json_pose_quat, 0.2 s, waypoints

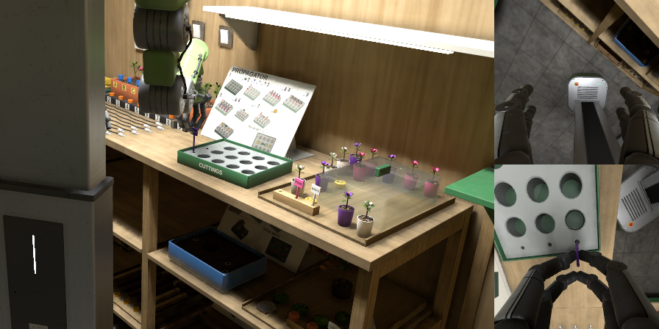R 573 -155 951, 0 0 -100, -81 58 0, 0, tips 18 -5 146, 18 9 147, -18 5 145, -18 -5 146. L 366 132 987, 0 0 -100, 0 -100 0, 126, tips 18 74 147, 18 -74 147, -18 -74 147, -18 74 147. Base. Camera -1182 -587 1473, 94 12 -33, 16 -98 8
{"right": {"position": [0.573, -0.155, 0.951], "rotation": [0.001, 0.456, -0.890, 0.000], "gripper": 0.000, "thumb": [0.018, -0.005, 0.146], "index": [0.018, 0.009, 0.147], "middle": [-0.018, 0.005, 0.145], "ring": [-0.018, -0.005, 0.146]}, "left": {"position": [0.366, 0.132, 0.987], "rotation": [0.000, 1.000, 0.000, -0.001], "gripper": 0.126, "thumb": [0.018, 0.074, 0.147], "index": [0.018, -0.074, 0.147], "middle": [-0.018, -0.074, 0.147], "ring": [-0.018, 0.074, 0.147]}, "base": [0.000, 0.000, 0.000]}

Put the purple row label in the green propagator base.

{"right": {"position": [0.572, -0.156, 0.945], "rotation": [0.002, 0.475, -0.880, 0.000], "thumb": [0.018, 0.011, 0.138], "index": [0.018, -0.017, 0.133], "middle": [-0.018, -0.016, 0.133], "ring": [-0.018, 0.017, 0.133]}}
